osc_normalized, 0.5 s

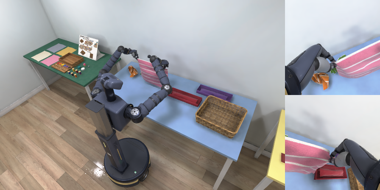R 680 -124 314, 17 -5 -98, 93 -31 18, 0, tips 13 39 125, 16 52 126, 6 45 63, -10 43 56, -22 42 51. L 681 214 337, 17 -34 -92, -98 0 -18, 0, tips 15 -40 125, 16 -53 126, 7 -45 63, -10 -43 56, -22 -42 51. Base. Camera -560 -869 1336, 55 48 -69, 58 -81 -10

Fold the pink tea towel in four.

[0.000, 0.000, 0.000, 0.000, 0.000, 0.000, 1.00, 0.000, 0.000, 0.000, 0.000, 0.000, 0.000, 0.000, 0.000, 0.000, 0.000, 0.000, 0.000, 0.000, 0.000, 0.000, 0.000, 0.000, 0.000, 0.000, 0.000, 0.000, 1.00, 0.000, 0.000, 0.000, 0.000, 0.000, 0.000, 0.000, 0.000, 0.000, 0.000, 0.000, 0.000, 0.000, 0.000, 0.000, 0.000, 0.000, 0.000]
